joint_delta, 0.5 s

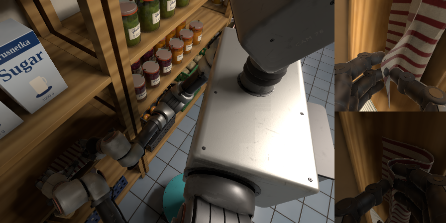R joints 28 -2 -75 93 -19 -89 -100, 546 88 1059, 74 2 -67, -67 9 -74, 0, tips 0 -9 144, 23 12 147, 0 9 147, -23 12 147. L joints 5 23 -27 118 4 -66 30, 596 242 1060, 73 -13 -67, -67 5 -74, 0, tips 0 8 144, 23 -15 147, 0 -9 147, -23 -15 147. Torso joints 938. Base. Camera 145 284 1798, 15 -54 -83, -95 -30 3

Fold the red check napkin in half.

R551476622414737506404499t500501500m500496499 L676455462329655318475500t500499500i500500500m500503499 B500500500
